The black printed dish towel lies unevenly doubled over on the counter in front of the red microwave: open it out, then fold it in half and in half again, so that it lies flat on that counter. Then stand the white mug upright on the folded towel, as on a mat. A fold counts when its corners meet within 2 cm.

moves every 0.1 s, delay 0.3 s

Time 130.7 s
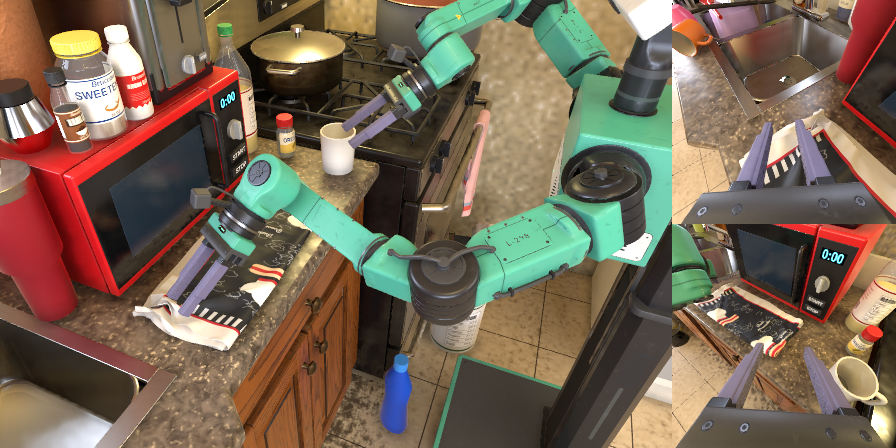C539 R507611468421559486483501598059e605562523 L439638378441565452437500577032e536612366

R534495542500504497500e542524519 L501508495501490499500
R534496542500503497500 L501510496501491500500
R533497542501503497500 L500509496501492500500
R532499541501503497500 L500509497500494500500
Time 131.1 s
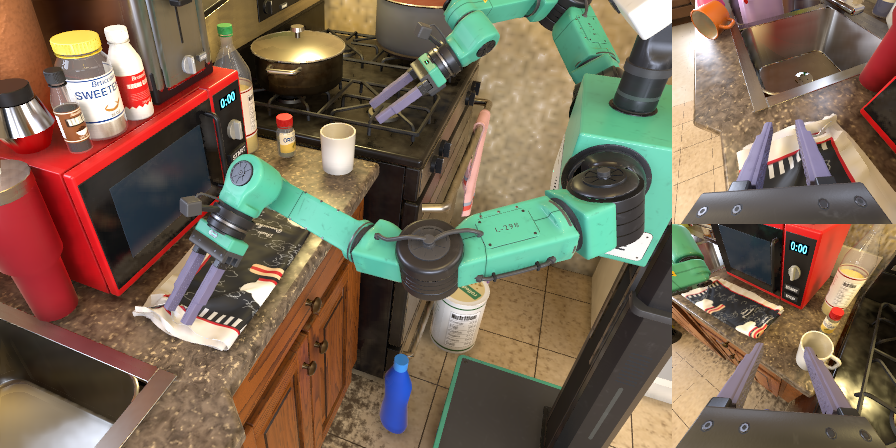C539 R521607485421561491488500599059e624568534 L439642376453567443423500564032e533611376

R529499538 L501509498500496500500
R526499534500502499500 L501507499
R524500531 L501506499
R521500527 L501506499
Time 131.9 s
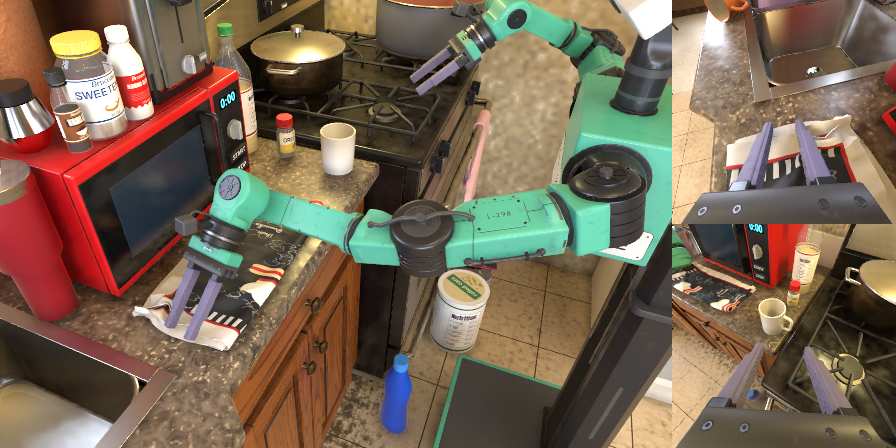C539 R546606517423564495494500600059e655599537 L439649375460568438416500554032e532611387

hold
hold
L502500499
hold
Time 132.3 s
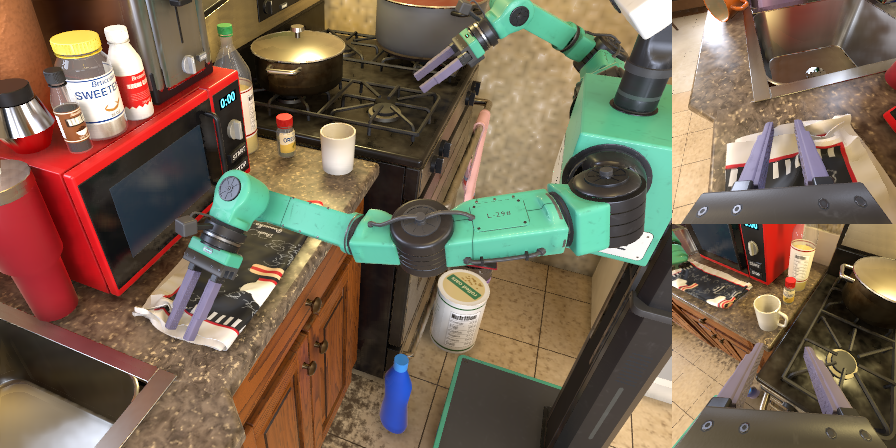C539 R547607518423564496494500600059e655599537 L439649375461568438416500554029e532611387

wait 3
R500499499
R500499498
hold
hold
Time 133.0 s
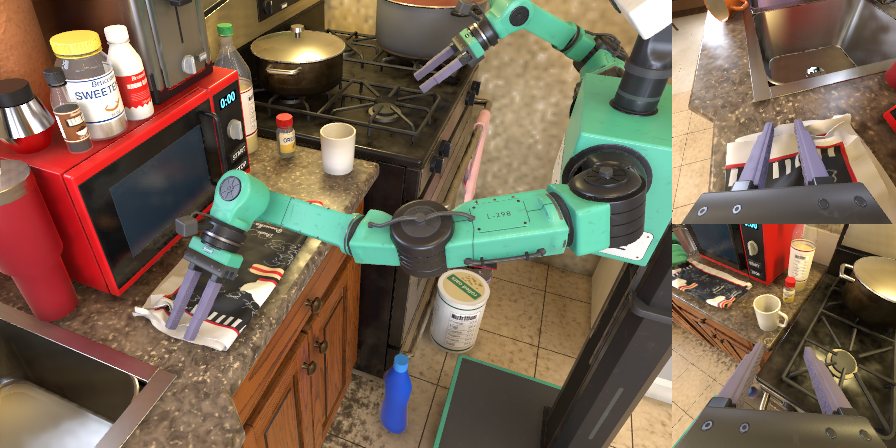C539 R546607518424564496494500600059e655599537 L439649375460568438416500554029e532611387

hold
L502501498501500500496
L504501497501500500490
L504501497
L504500497500500500497
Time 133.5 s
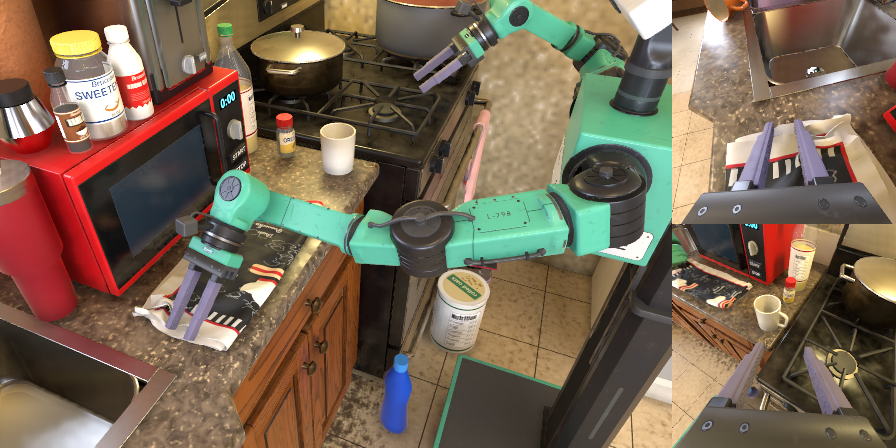C539 R546607518424564496494500600059e655599537 L439649375460568438416500554029e532611387

L504500497
L503500498500500500494
L503500498
L503500498501500500495
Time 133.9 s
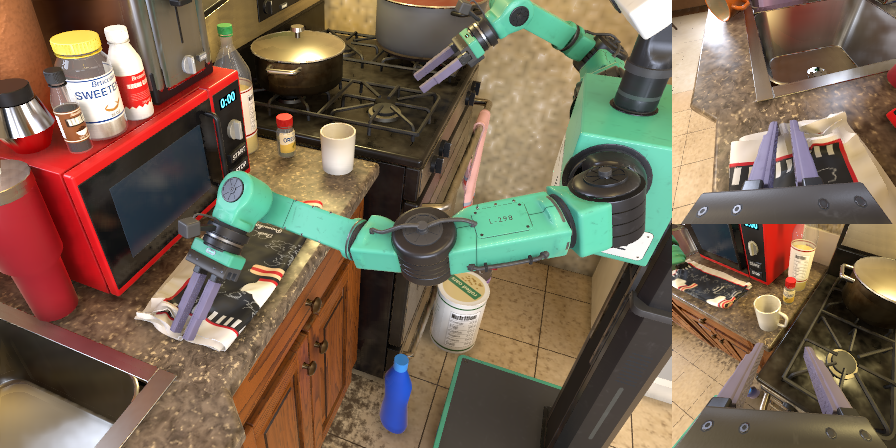C539 R546607518424564496494500600059e655599537 L440649374460568439416500554017e533612384

L504500498
L504500498
L503500497
L502500498
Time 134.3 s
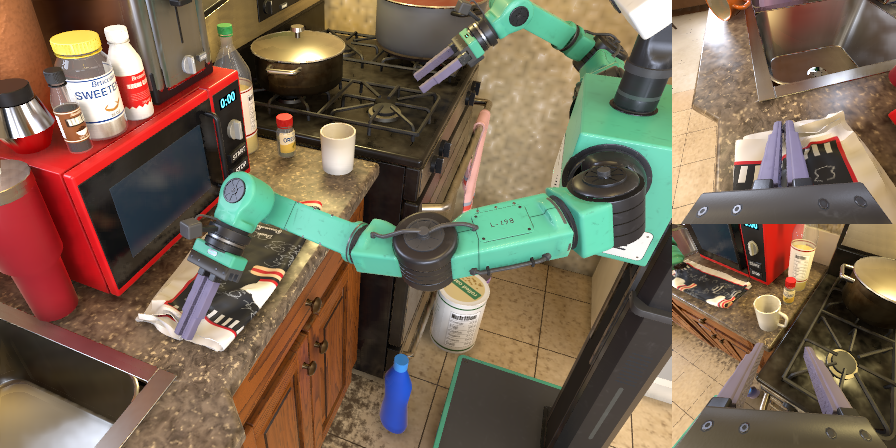C539 R546607518424564496494500600059e655599537 L441649373460568439416499555004e533613381

hold
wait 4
L502494500
L504488502499500500500
L504485503
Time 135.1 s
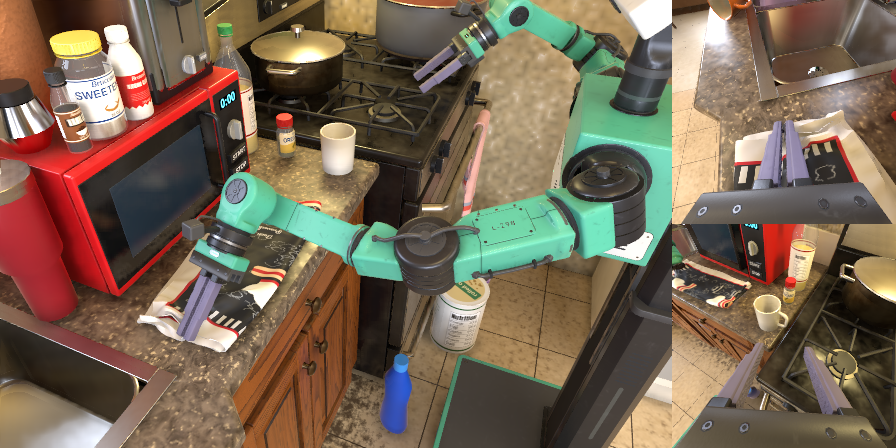C539 R546607518424564496494500600059e655599537 L441649373460568439416499554004e533613380

L504485503
L505486504
L505487504
L504492502
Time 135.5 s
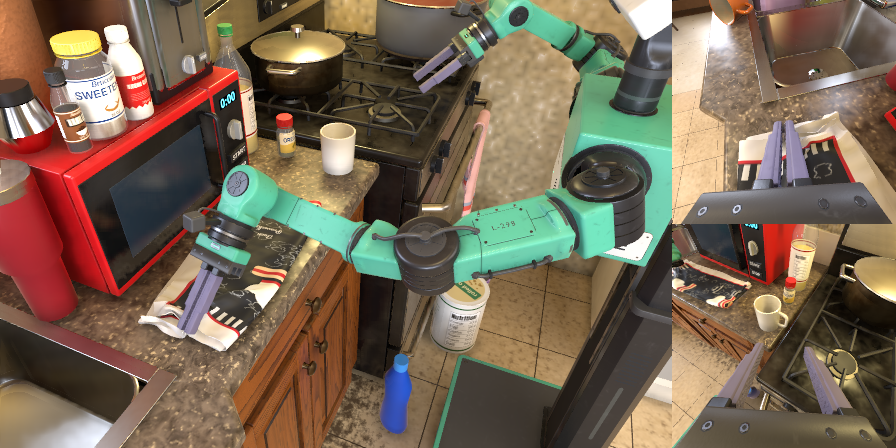C539 R546607518424564496494500600059e655599537 L442645374460568438416500555004e533612379

L502497500
L501499499
hold
hold
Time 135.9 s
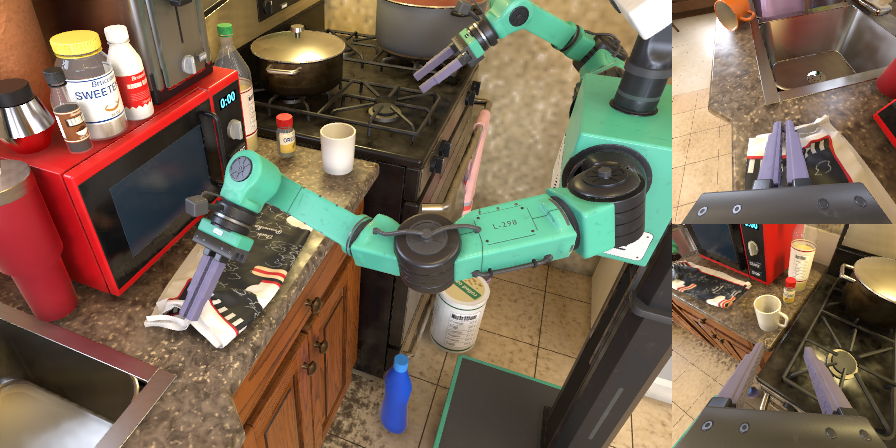C539 R546607518424564496494500600059e655599537 L443641376460568438416500555004e533611379

hold
L500505497
L498511496501500500500
L498513496
L499512497
L499511497
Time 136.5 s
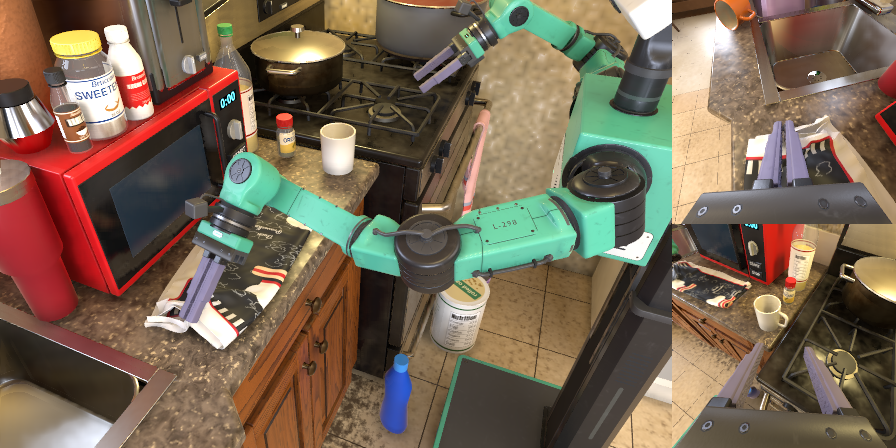C539 R546607518424564496494500600059e655599537 L443642375460568438416500554004e533611379

L499509498500500500504
L499504500
L499501501500500500513
L499499501
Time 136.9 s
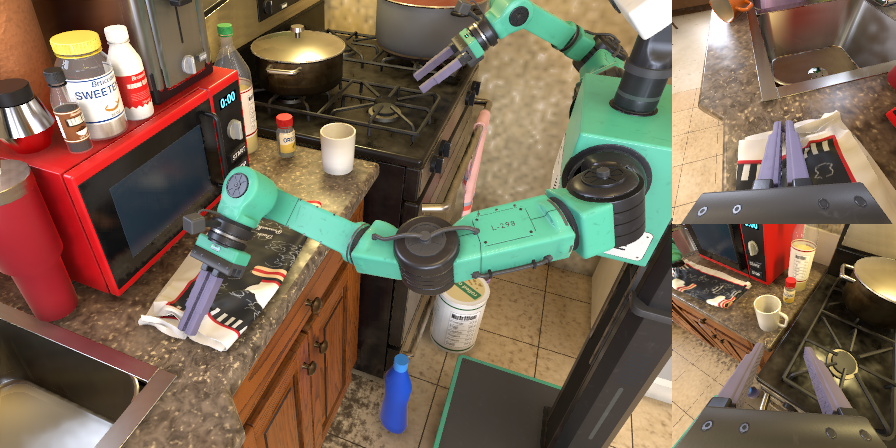C539 R546607518424564496494500600059e655599537 L442648374460568439416500554004e533613380

L499499501
hold
L501498500
L501494500
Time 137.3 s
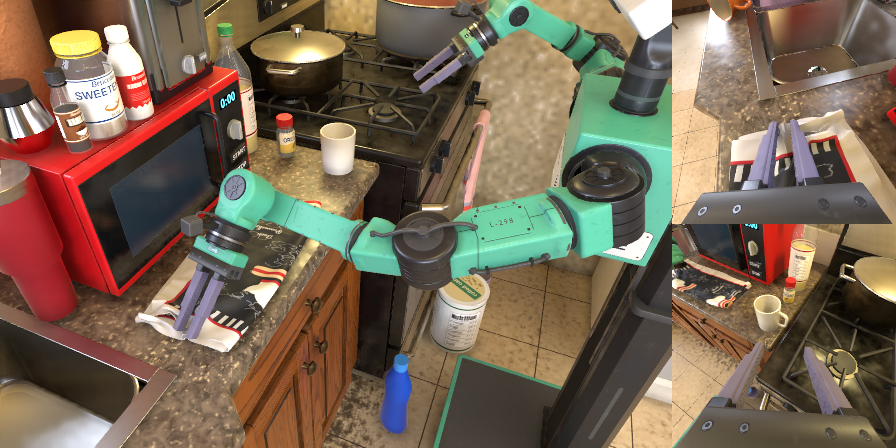C539 R546607518424564496494500600059e655599537 L441649374461568439416500554017e533612383

L502489501
L502485502500501500500
L502482503500503500507
L502483507500510500500
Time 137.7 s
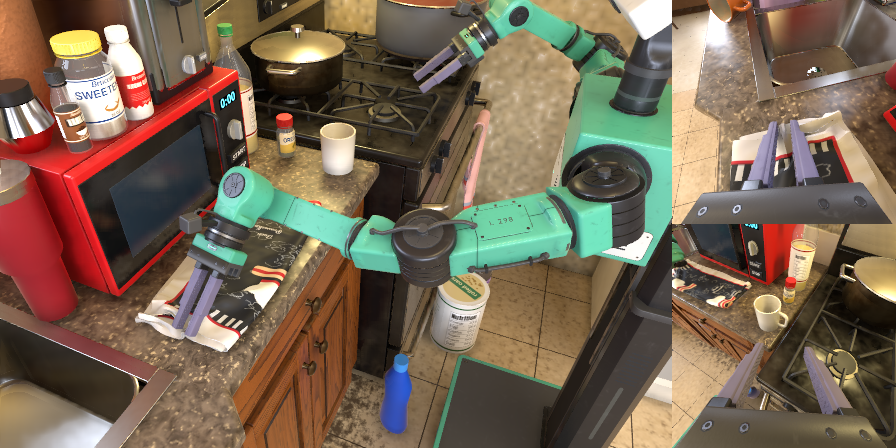C539 R546607518424564496494500600059e655599537 L441647375461568439416500554017e533612383

L501484509500518500513e505501469
L500486510500525500500e509501461
L499488511500529500503e512499460
L498491511501529500500
